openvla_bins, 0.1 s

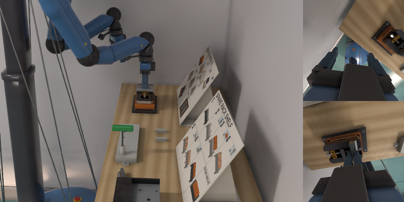R -31 -77 1956, -3 92 40, -3 40 -92, 11. L -170 -230 2120, 8 89 45, 44 38 -81, 94. Base. Camera 1700, 4 -91 -40

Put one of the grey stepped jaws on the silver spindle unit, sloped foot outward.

128 129 128 128 128 128 0 128 128 128 128 128 128 255 128 128 128
